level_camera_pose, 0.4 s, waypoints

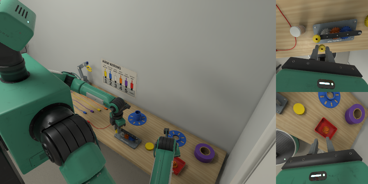R 203 836 584, 22 91 35, 96 -26 6, 29. L -83 893 814, 0 100 1, 60 1 -80, 25. Base. Camera 970, 3 59 81, 100 -5 0
R551709396522591535596474506029 L479723454500600501560501420025 B500500500

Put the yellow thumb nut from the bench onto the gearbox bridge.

L494720448500600501600500503012
